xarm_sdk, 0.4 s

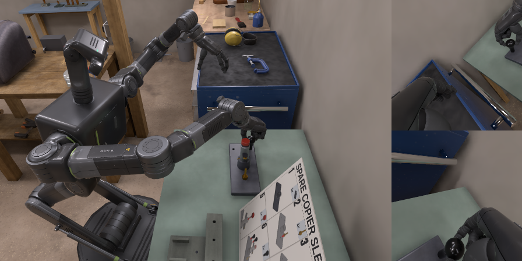R 611 198 891, 0 1 -100, 73 69 1, 16, tips 15 26 124, 15 69 125, 6 45 69, -10 42 62, -22 40 57. L 393 430 1058, 0 0 -100, -100 0 0, 96, tips 15 12 123, 21 -106 124, 4 -106 125, -13 -107 122, -28 -104 102. Base. Camera 681 -625 1617, -26 72 -64, 95 30 -6
right.set_servo_cartesian([610.9, 197.9, 890.5, 179.2, -0.4, 133.4])
right.set_gripper_position(138)
right.move_thumb(14.7, 26.5, 124.3)
right.move_index(14.9, 69.5, 125.4)
right.move_middle(6.5, 44.6, 68.9)
right.move_ring(-9.8, 41.8, 61.8)
right.move_little(-21.8, 40.5, 56.6)
left.set_servo_cartesian([393.2, 429.9, 1058.1, 179.9, -0.1, -90.0])
left.set_gripper_position(850)
left.move_thumb(15.1, 12.0, 123.1)
left.move_index(21.1, -105.7, 124.2)
left.move_middle(4.0, -106.2, 125.3)
left.move_ring(-12.6, -106.9, 121.5)
left.move_little(-28.1, -104.4, 102.2)
base.move(0.0, 0.0, 0.0)

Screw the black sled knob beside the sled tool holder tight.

right.set_servo_cartesian([610.0, 198.1, 892.2, 179.3, -0.4, 133.4])
right.set_gripper_position(171)
right.move_thumb(2.1, 25.3, 124.1)
right.move_index(26.0, 70.6, 125.3)
right.move_middle(6.5, 44.6, 68.1)
right.move_ring(-9.9, 41.8, 61.2)
right.move_little(-21.6, 40.5, 56.7)
left.set_servo_cartesian([392.7, 430.0, 1058.2, 179.9, 0.0, -90.0])
base.move(0.0, -0.1, 0.0)
